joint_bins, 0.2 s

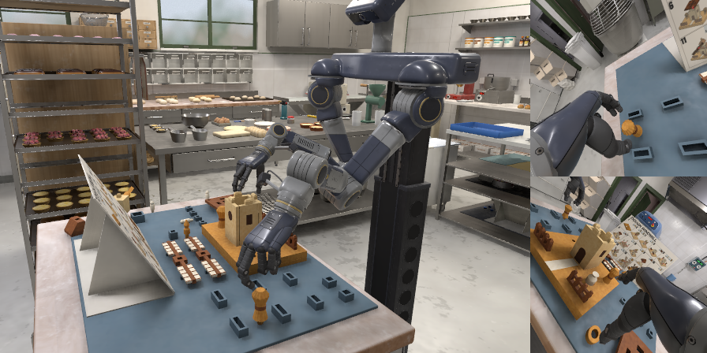R joints 56 -16 -33 128 33 -77 -49, 401 -175 1022, 28 13 -95, 86 41 31, 96, tips 15 -12 123, 23 106 124, 6 106 125, -10 40 66, -21 39 60. L joints -12 46 44 78 -21 -75 -18, 615 332 1021, 0 0 -100, -96 -27 0, 55, tips 15 -12 124, 24 -81 125, 7 -82 125, -10 -40 66, -22 -39 59. Torso joints 707. Base. Camera 954 982 1448, -45 -85 -28, -88 47 1

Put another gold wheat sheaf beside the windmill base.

128 128 128 128 128 128 128 255 128 128 128 128 128 128 128 128 128 128 128 128 128 128 128 131 129 128 126 131 128 123 144 128 128 128 128 128 128 128 128 128 128 128 128 128 128 128 128 128 128 128
